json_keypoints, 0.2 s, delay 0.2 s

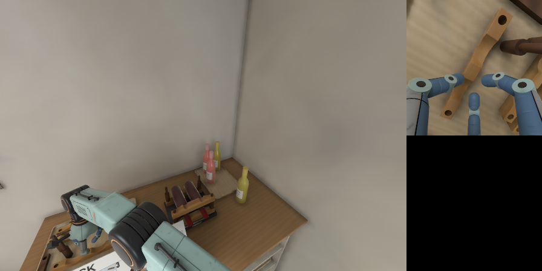R 577 440 66, 0 17 -99, 100 2 0, 29, tips 0 -26 144, 18 10 143, -18 10 143. Base. Camera 50 168 743, 80 -41 -44, -45 -89 0
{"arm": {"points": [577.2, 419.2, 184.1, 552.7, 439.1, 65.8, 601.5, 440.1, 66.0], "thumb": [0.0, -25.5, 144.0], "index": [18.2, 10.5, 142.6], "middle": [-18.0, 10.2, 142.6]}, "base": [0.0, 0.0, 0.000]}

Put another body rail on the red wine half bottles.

{"arm": {"points": [577.3, 419.4, 148.7, 542.6, 439.1, 30.3, 612.6, 440.5, 30.7], "thumb": [0.0, -32.9, 146.6], "index": [28.8, 16.9, 146.9], "middle": [-28.7, 16.6, 146.9]}}
